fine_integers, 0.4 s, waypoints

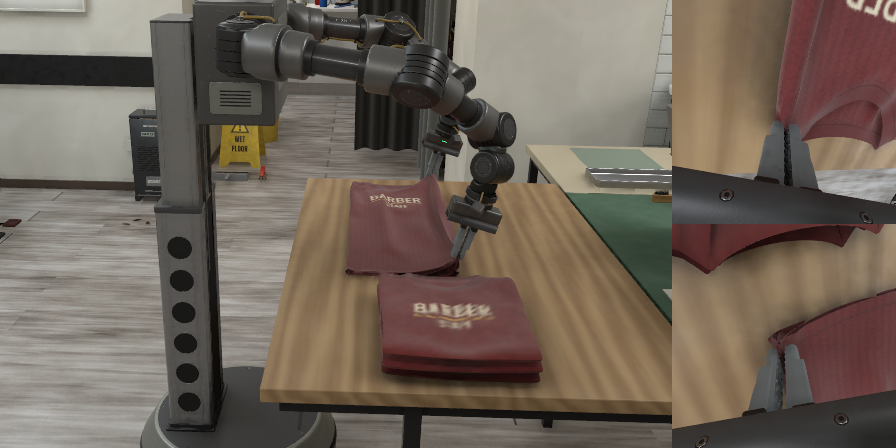R 549 -284 55, -28 0 -96, -96 1 28, 5. L 552 342 55, -28 0 -96, -96 1 28, 3. Base. Camera 295 -1817 695, -1 94 -35, 100 2 2
54885,-28429,5535,20584,-20814,-2953,514,55238,34244,5491,20544,-20786,-2910,315,0,0,0

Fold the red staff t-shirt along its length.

56285,-28402,3335,20532,-20721,-3074,0,56638,34271,3291,20519,-20749,-3075,0,-76,0,-6
